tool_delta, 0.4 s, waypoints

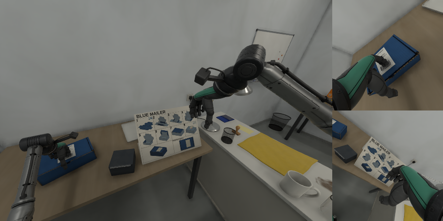R 123 212 341, 0 100 -2, -36 2 93, 60, tips 15 10 124, 21 84 125, 4 84 126, -13 85 121, -27 86 109. L -513 496 392, 3 100 -6, 57 -7 -82, 84, tips 15 3 124, 23 -96 125, 7 -97 125, -10 -40 66, -21 -39 59. Base. Camera 1338, 0 46 89, 100 -1 0

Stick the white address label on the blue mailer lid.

R501500500500500500501t500501500i501500500m500500500r500500500l500499500 L473503508499500500499t500500500m499500500r500500500l500500499 B500500500
